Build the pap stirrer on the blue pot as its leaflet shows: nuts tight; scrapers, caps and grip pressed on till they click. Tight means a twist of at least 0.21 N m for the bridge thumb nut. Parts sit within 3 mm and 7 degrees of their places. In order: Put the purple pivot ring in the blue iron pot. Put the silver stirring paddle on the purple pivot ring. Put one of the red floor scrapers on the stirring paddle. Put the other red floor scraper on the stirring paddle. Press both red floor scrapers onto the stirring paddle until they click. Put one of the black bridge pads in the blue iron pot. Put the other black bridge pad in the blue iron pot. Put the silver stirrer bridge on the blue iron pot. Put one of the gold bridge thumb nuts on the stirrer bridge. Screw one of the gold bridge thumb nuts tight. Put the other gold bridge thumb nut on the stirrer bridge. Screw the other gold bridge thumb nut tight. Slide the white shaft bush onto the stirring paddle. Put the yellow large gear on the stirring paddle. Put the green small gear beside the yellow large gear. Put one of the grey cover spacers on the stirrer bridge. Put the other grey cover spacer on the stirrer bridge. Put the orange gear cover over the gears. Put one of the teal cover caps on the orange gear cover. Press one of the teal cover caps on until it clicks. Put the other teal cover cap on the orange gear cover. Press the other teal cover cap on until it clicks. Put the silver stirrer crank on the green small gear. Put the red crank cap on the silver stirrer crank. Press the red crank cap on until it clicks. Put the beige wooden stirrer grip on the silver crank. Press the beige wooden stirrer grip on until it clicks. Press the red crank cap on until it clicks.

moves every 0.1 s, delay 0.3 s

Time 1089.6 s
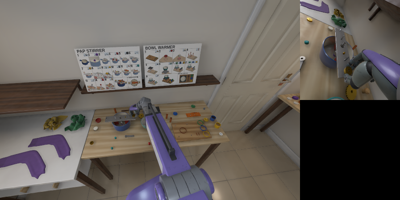C543 R466691410500600499418500557020t516533621i524568623m506566622r492529564l483530557e499636376

R500499501501550499500
R500499501501550499500
R501499501501550499500
R501499502501550499500m500497499
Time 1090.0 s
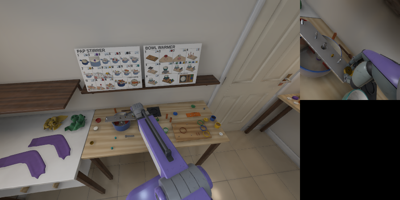C543 R466691409500600499475501597020t516532621i524568623m506566622r492529564l483530557e489636362

R501499502500550499500
R502499502500549499500
R502499502500547499500
R502498501500530499500
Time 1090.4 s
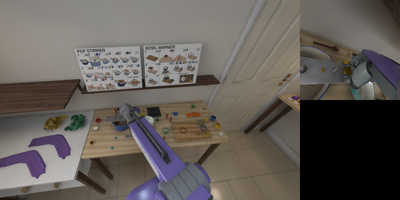C543 R466691409499600500545501589020t516532621i524567623m506565622r492529564l483530557e473636361

R502499501500512499500
hold
hold
Rt502511497i499496500m500498500r500500499
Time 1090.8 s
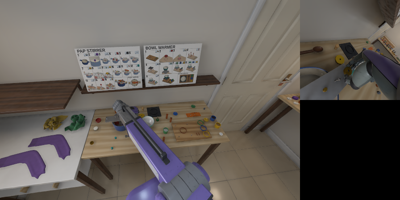C543 R466691409499600500584500554020t515531621i524567623m506565622r492529564l483530557e460637370

Rt501504499i500499500m500499500
Rt500499500i500501500m500501500r499500500l499500500
Rr499500500l499500500
Ri500501500m500502500r500500499l501500500
R502499500t500500499i500502500r501500500l501500500
R502499500500497500500i500501500
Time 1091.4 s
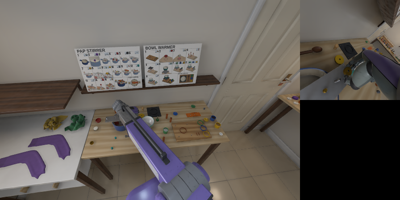C543 R466691409500600500584500554022t515529621i524567623m506565622r492529564l482530557e459637371

R502499500500480500500i500499500
R501500500500461500500i500499500
R501499499500452500500t500502500
R501499499500450501500
R502498499500449501500t500502500
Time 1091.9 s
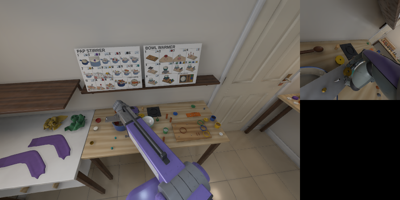C543 R466691409500600500578500563025t515527621i524568623m506567622r493529564l482530556e461637369

R501498499501449501500
R501498499501450501500
R501499500501451501500t500499500
R501499500501450501500t500499500
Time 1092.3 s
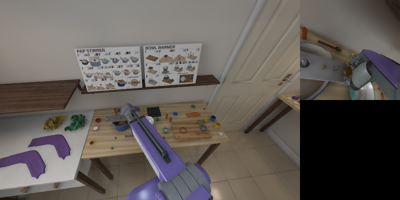C543 R466691409501600499517501598024t515529621i524568623m506567622r493529564l482530556e477636361

R501499500500450502500i500498499
R501498500500449502500m500499499
R500498500500449502500
R500498500500448501500i499497500
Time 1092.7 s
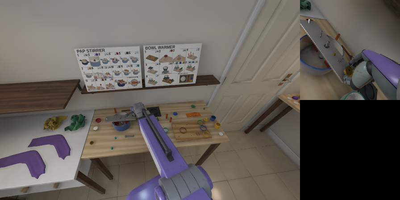C543 R466691409502600500449501586025t515529621i524569623m506568622r493529564l482530556e492636365

R501499500499449501500
R501499500499449501500i500500501
R501498500499451501500
R501498500499467501500m500498500
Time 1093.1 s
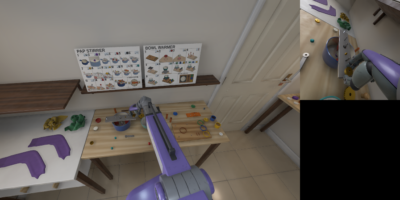C543 R466691410501600501404501530025t515529621i524567622m506568622r493529564l482530556e500636380

R501499500499486500500i500500499
R501499499
hold
Rt500498501i500501500m501501500r499502514l500502513
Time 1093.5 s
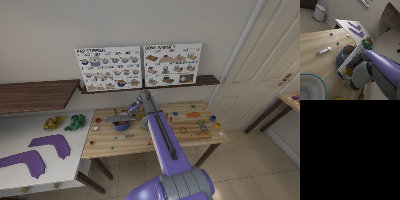C543 R466691410499600501405500468024t515529621i524568623m506568622r493529564l482530556e498637398

R499499500t500501502i500498501m501502501l500502514
R498499500t500502502i500495501m500502501
Rt500504500i500497500
Rt500501499i500496499
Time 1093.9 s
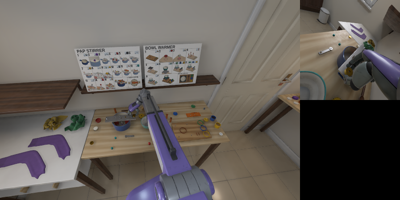C543 R466691410500600501406500465025t515528621i524568622m506568622r492529567l483530559e497637399

Rt500506498m500497499r500500499
Rt501511497i499495499m500495499r500499496l501500498
Rt501515496i499493499m500493498l501499496
Rt501515495r500499496
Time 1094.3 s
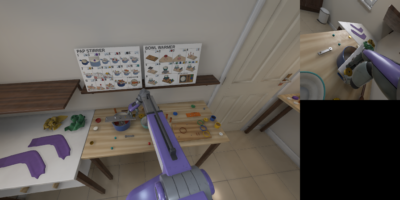C543 R465691410500600500406500465024t515528622i524565623m506569623r492531579l482532570e496637399

Rt501515495i499492498r500499496l501499496
R500499499500502500500t501515495r500499496l501500496
R500499499500519500500r500499496l501500496
R500499499500538500500r500499496l501500496
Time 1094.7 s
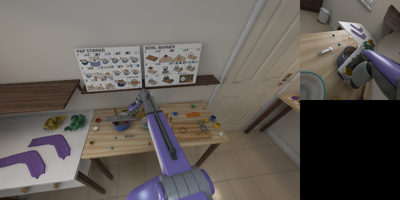C543 R465691410500600500406500465020t515530622i524563623m506566622r492530575l483531566e496637399

R500499499500548500500r500499496l501500496
R500499500500551500500r500499496l500500496
R500499500500551500500m500495498r500499496
R500499499501551500500
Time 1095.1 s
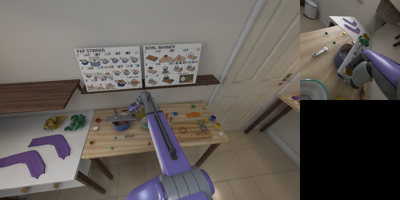C543 R466691410500600500400500490020t515530622i524563623m506566622r492529571l483531561e499637392

R501499499501551500500t503515495r500500497
R501499499501550500500
R501499500501550500500
R500499499502550499500
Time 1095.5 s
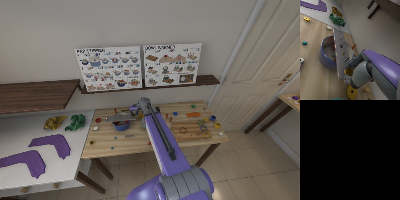C543 R466691410501600498420501560019t514530622i524563623m507566622r492528567l483531557e497636373

R501499499501549499500
R501499500501550499500
R501499500501551499500t502512496i498491498m499493498r500501498
R501499500500551499500
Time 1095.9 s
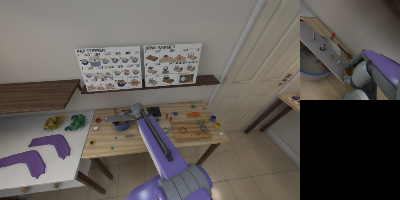C543 R466691410500600499479501598019t515531622i524564623m507567622r492528566l483531557e486636362

R502499500500551499500
R502499500500550499500
R501498499500535498500
R501498499499515499500
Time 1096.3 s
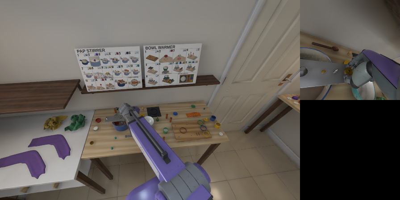C543 R465691409499600500549501587019t516531622i524565623m506567622r492528565l483531557e469636363

hold
R502499499
Rt500511496i499492498m500495498r500500498
Rt500505498i499497499m500498499r500500499
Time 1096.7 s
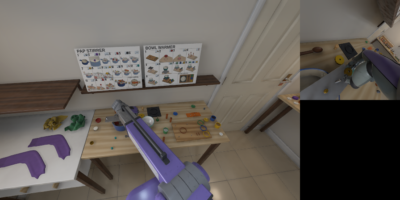C543 R465691409500600500585500553019t516531622i524564623m506566622r492529565l483531557e458637371

Rt500499500i500501500m500501500r500500501
Rr500500501
Ri500501500m500501500r499500500
Rt500499500i500501500m500501500r500500499
Rt500498500i500502500m500502500
Rt500497500i500503500m500503500
Rm500501500
Rt499498500r500500503l500499504
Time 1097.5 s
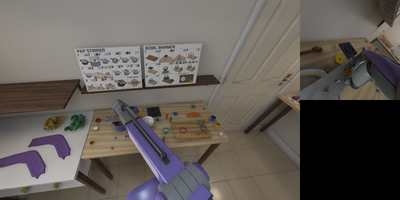C543 R465691409500600500585500553024t516529622i524567623m506568622r492528565l483531557e458637372

R501499500500499500500r499500503l499500509
R501499500500484500500t499499500r499502509l499500506
R501499500500464500500l500501504
R502499499500452500500r500501505l501501502
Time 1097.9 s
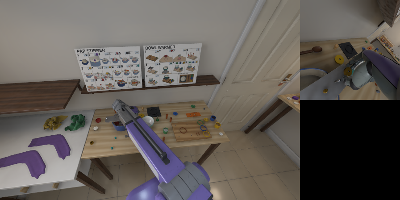C543 R465691409500600500584500554029t516526622i524569623m506570622r493528567l483530559e458637372

R501499499500449501500r500501504l500502506
R501499499501449501500l500501506
R501499499501450501500
R501498499501450501500
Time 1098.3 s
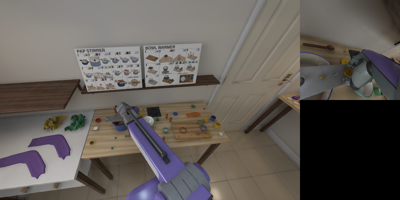C543 R466691410501600498547501588029t515526622i524569623m506570622r492530575l483531565e467636365

R501498500500451502500
R501499500500451502500
R501499501500450502500
R501498501501449502500
